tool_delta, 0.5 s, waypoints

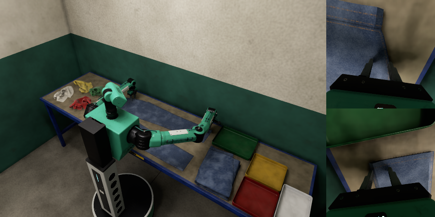R 412 1444 1479, 0 100 0, -57 0 -82, 44. L -324 1445 1958, 0 100 0, 57 0 82, 44. Base. Camera 1470, 0 63 78, 100 0 0

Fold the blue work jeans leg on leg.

R500500508500500500500 L500500508
